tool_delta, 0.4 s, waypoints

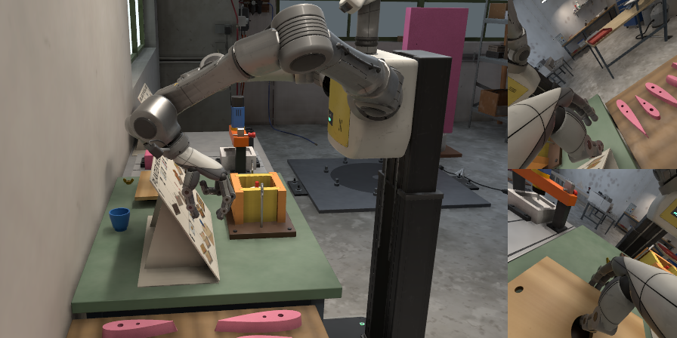R -266 604 1703, 0 100 7, 99 0 13, 52, tips 13 17 134, 25 85 135, 7 85 135, -11 85 131. L -95 445 1052, 0 100 0, -99 0 -15, 36, tips 14 -25 134, 25 -77 136, 7 -77 135, -11 -44 71. Base. Camera 1448, 0 31 95, 100 -1 0

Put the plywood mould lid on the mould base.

R509501344500500500485t503538489i498479495m500488497r500494499 L500500500500500500501t500501500i500501500m500500500r500500500 B500500500
